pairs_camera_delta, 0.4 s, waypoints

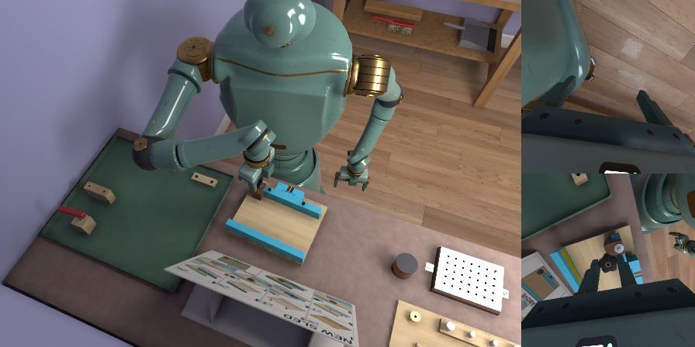R -11 24 1090, -1 52 86, 52 -73 45, 31. L 390 56 1669, 3 53 85, 99 13 -12, 110. Base. Camera 1871, -3 -53 -85

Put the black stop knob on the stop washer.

R: position x=+7 y=-1 z=+15 rotation rx=-0.3 ry=-2.1 rz=-4.3 grip=-10 | L: position x=+0 y=+0 z=+0 | base forward=+0 left=+0 turn_left=+0.0
